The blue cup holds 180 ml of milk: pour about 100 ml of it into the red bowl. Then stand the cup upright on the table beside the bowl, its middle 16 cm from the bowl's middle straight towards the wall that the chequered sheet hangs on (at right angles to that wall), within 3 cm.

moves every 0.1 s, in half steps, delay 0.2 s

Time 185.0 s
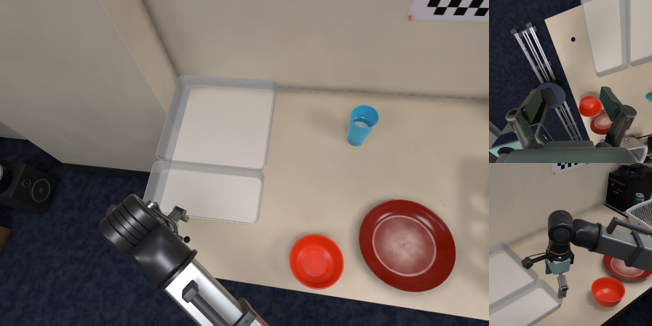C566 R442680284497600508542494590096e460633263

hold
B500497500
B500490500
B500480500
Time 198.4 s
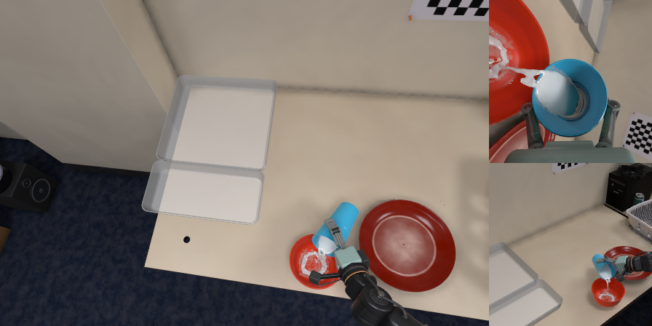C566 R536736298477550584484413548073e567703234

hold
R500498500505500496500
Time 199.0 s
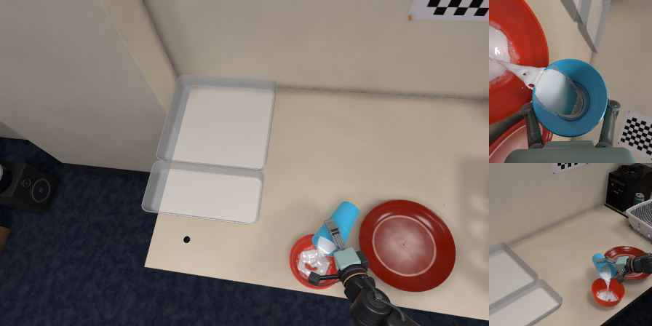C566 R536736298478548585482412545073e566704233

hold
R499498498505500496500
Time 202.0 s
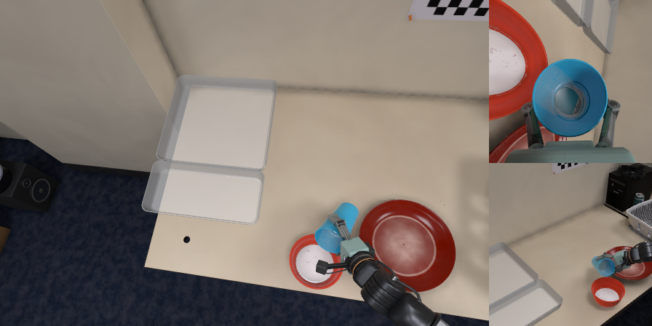C566 R537735300470560574495422562073e572698240

R501496504495500504500
R503490507488498509500
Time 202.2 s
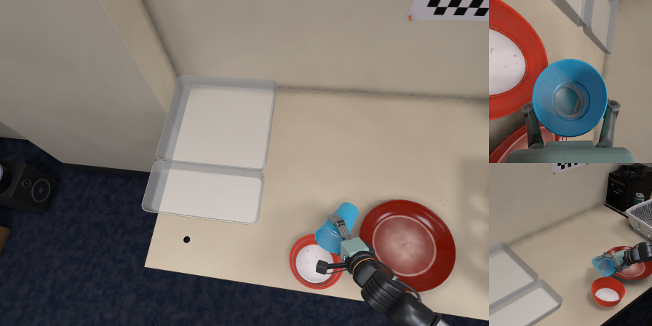C566 R537735300470560574495422562073e572698240

R504480516478498517500
R505474519472500521500
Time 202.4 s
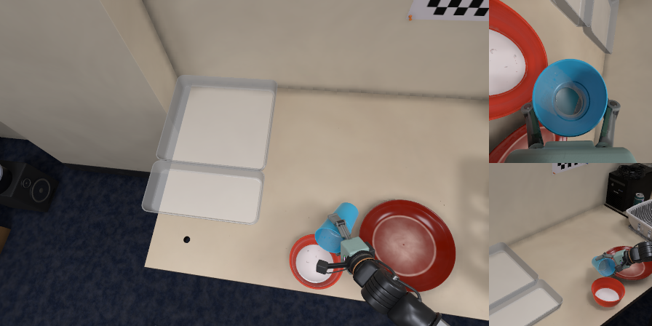C566 R537735300470561573496422563073e572698240

R506470523467500525500
R508470527465500526500
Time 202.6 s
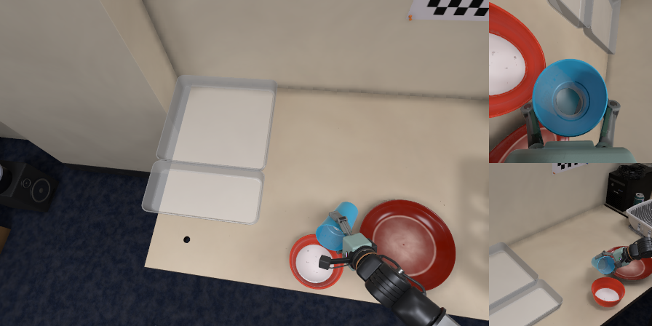C566 R538733301466564569500427568073e573696242

R509470531463500527500
R509474531464502528500
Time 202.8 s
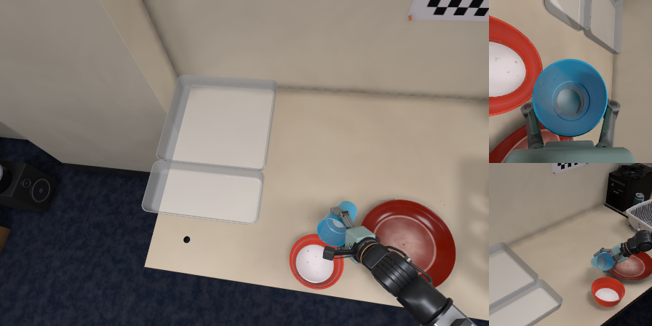C566 R538731303461568562505434575073e576692247

R508476533464502528500
R508480533464502528500
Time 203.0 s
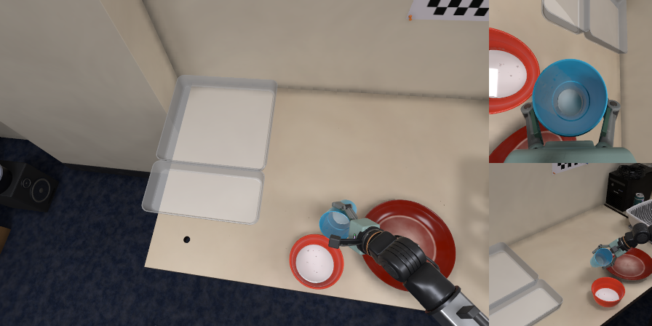C566 R539729306456571555510443582073e578688253

R507482536464502528500
R505486537464504528500
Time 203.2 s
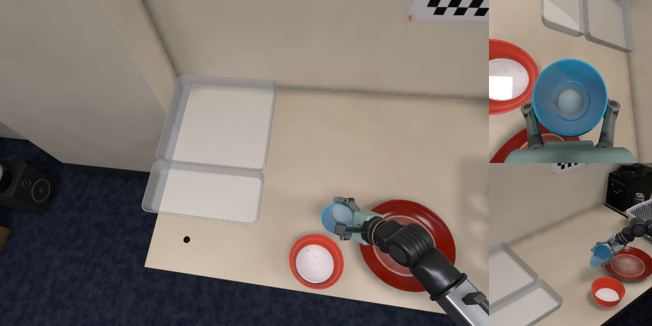C566 R540727308450572547515453587073e581686259

R503490537464504528500
R498494539464506528500
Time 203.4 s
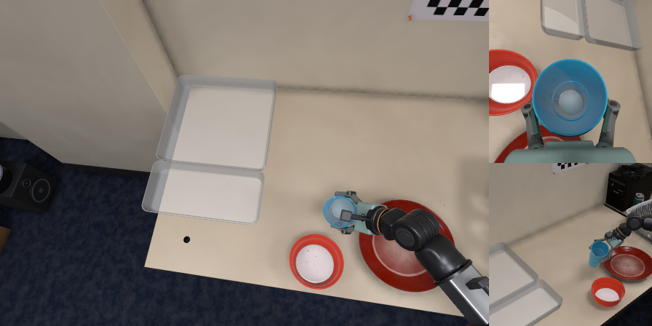C566 R541725311444573540519465592073e584684266

R484502538467510527500
R468514535470516524500
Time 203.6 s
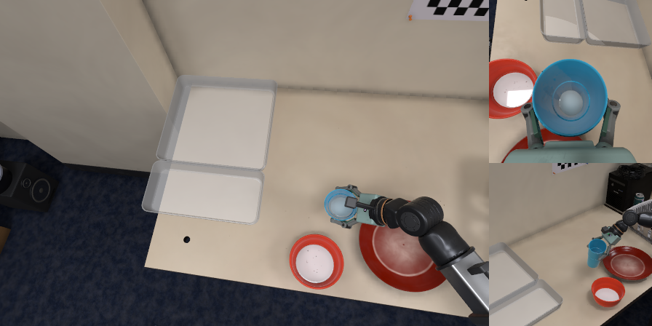C566 R541724315438572533523477594073e587684272

R453534528477520519500
R446552522486522514500
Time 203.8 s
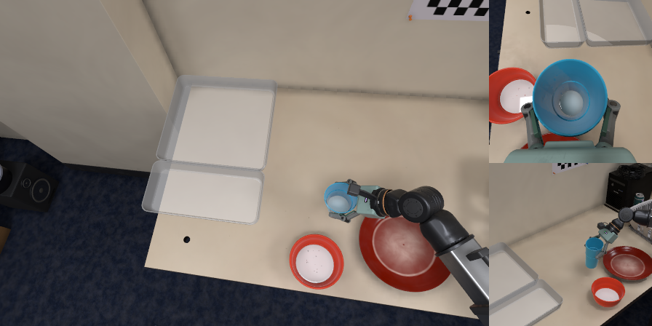C566 R540725318433569528528488595073e589685278

R454564515492518507500
R469570507495512504500
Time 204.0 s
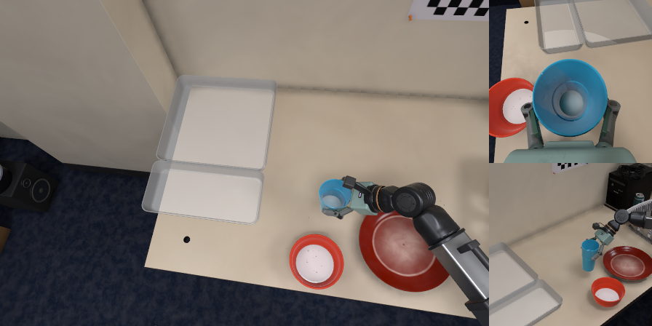C566 R535728321431567527534496594073e587687282

R484562504
R492554501498504501500
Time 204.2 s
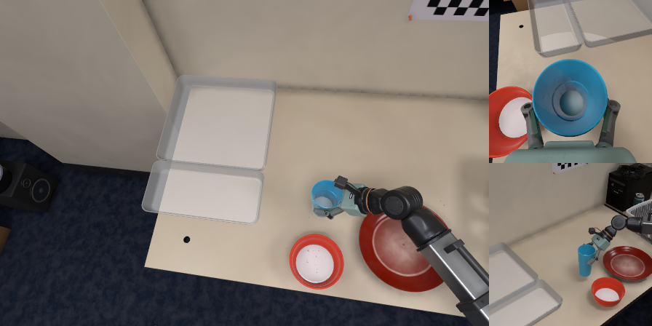C566 R531733322431566530539499592073e583693283

R498538501500502500500
R498526501
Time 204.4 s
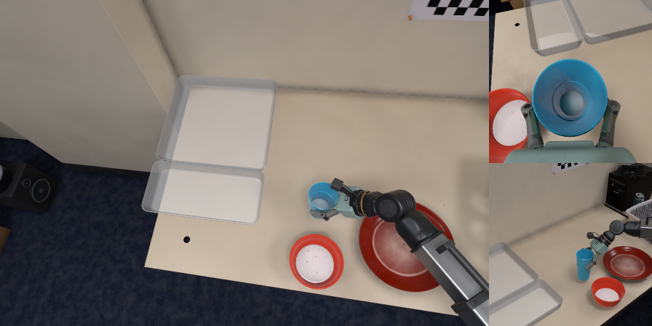C566 R530739322431566530540500592073e581698283

R500514500
hold
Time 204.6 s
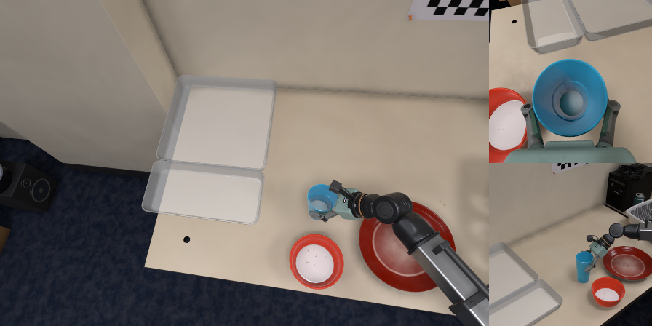C566 R530742322432566531541500591073e581701283

hold
hold
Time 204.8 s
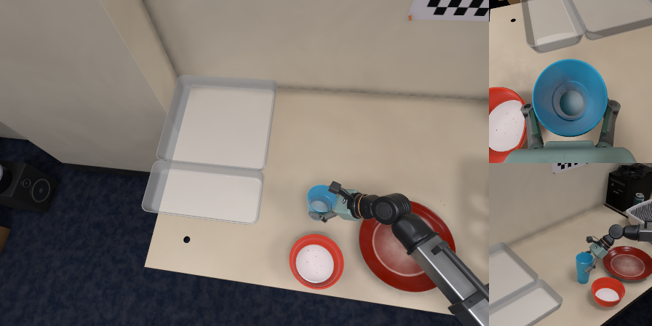C566 R530743322432566531541500591073e581702283

R500502500500500500523
hold
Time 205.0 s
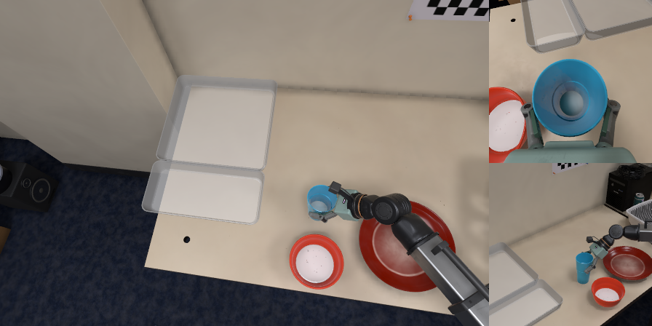C566 R530743322432566531541500591073e581703283

hold
hold
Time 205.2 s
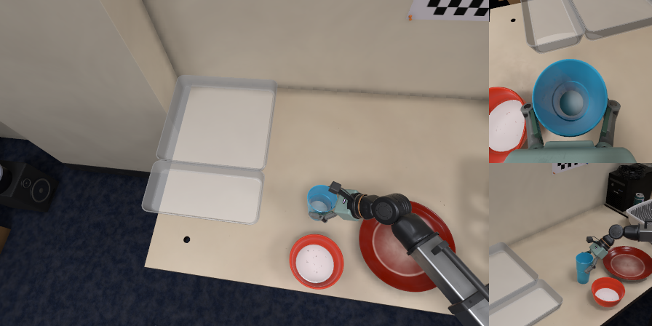C566 R530743322432566531541500591074e581703283

hold
hold
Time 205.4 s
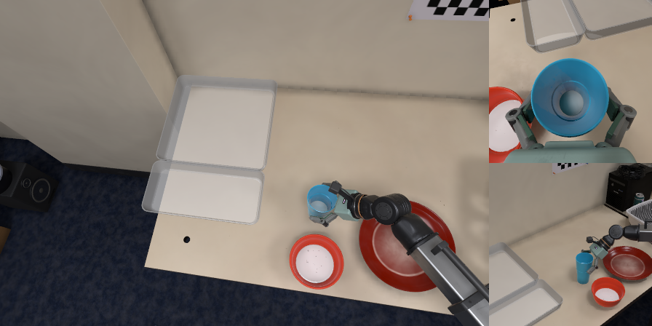C566 R530744322432566531541500591096e581703283

R506494498
R513486495
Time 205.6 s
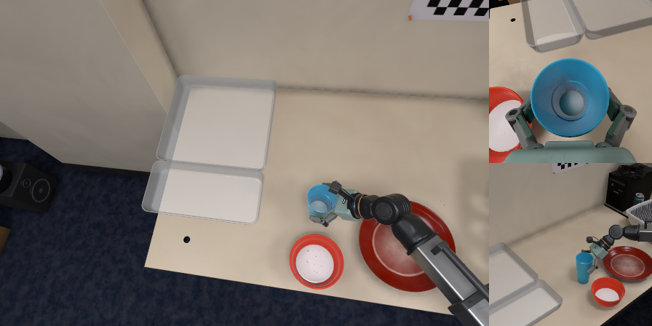C566 R530744322432566531541500591096e581703283

R529470487
R545452479
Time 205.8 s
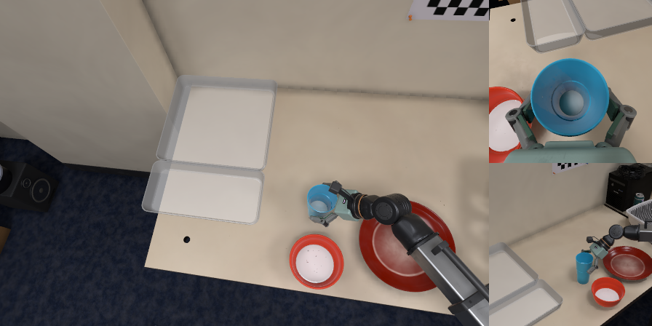C566 R530743322432566531541500591096e581703283

R560430473
R570414470
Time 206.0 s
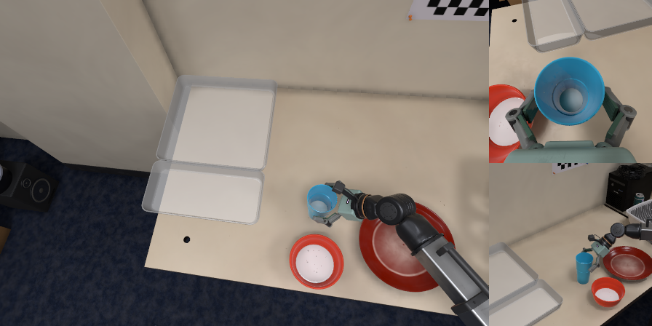C566 R533741321432566531541500591096e582701282

R572408469
R566408471
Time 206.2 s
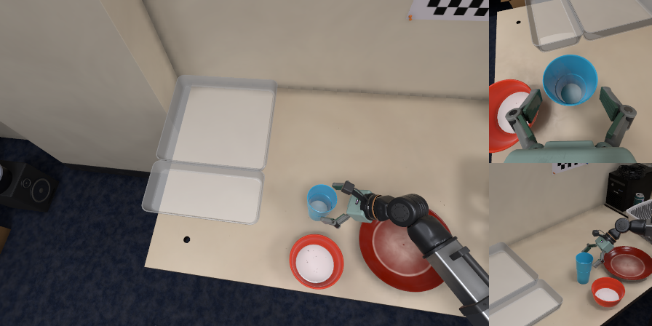C566 R538735318432566531541500591096e587697280

R551420477
R537440484
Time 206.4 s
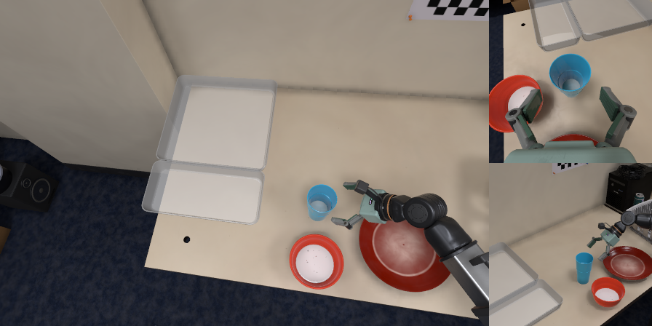C566 R544727316432566531541500591096e592690276

R520462490
R509480497
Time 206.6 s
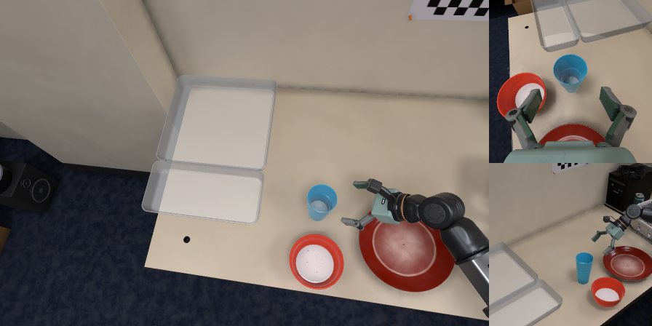C566 R548720314432566531541500591096e597684274

hold
hold
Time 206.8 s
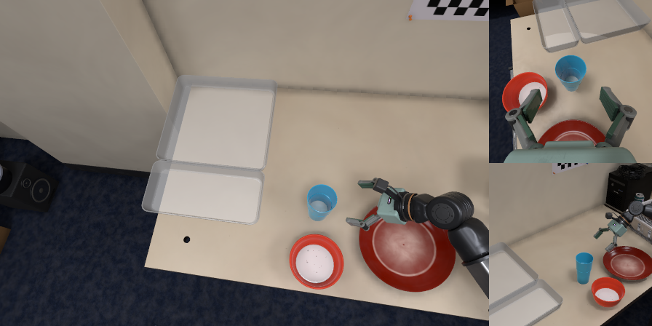C566 R550717313432566531541500591096e599680273

hold
hold
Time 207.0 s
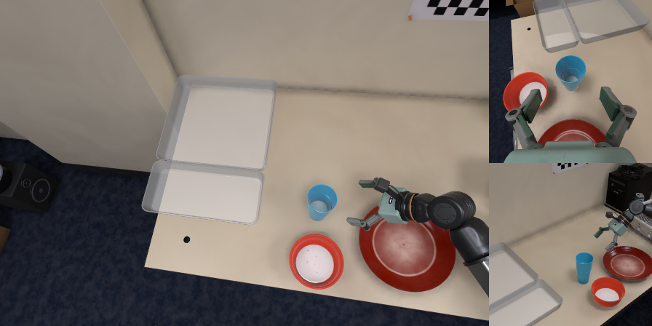C566 R550716313432566531541500591096e599679273

hold
hold
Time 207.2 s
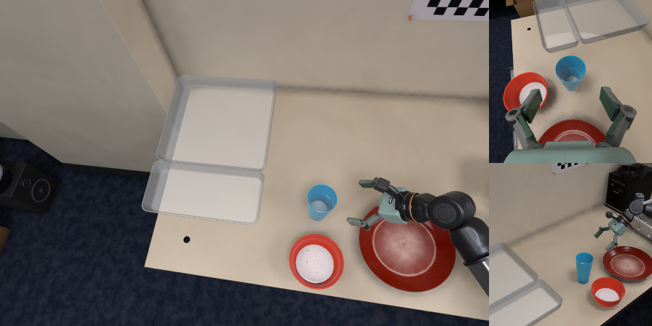C566 R550716313432566531541500591096e599679273

hold
hold
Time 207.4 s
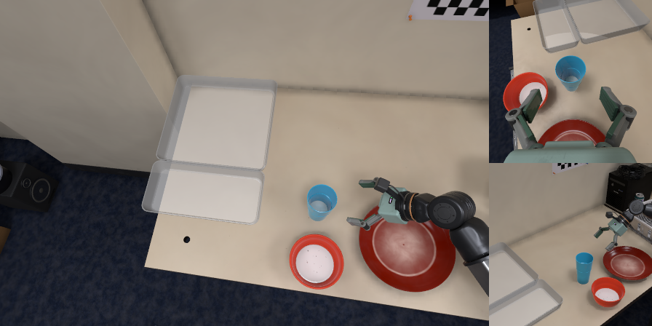C566 R550716313432566531541500591096e599679273

hold
hold
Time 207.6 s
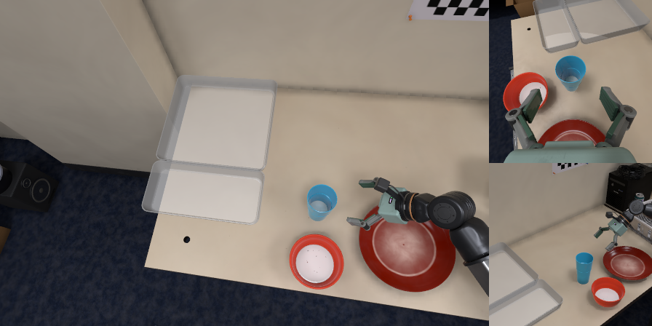C566 R550716313432566531541500591096e599679273

hold
hold
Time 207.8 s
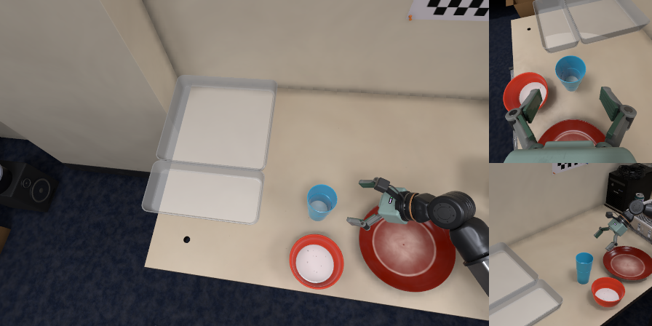C566 R550716313432566531541500591096e599679273

hold
hold
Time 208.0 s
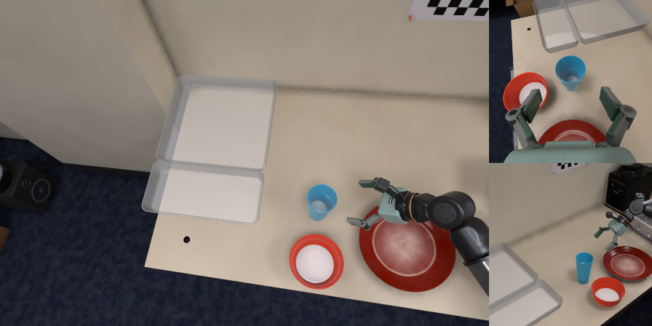C566 R550716313432566531541500591096e599679273

hold
hold
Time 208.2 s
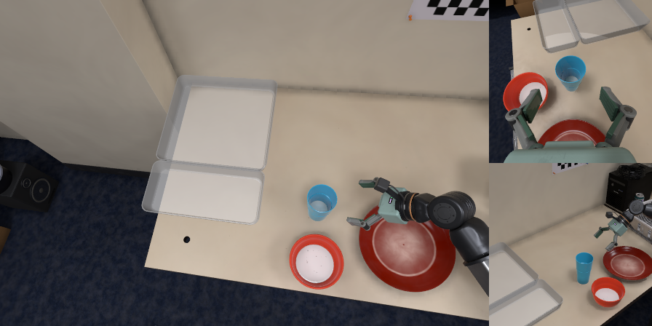C566 R550716313432566531541500591096e599679273

done
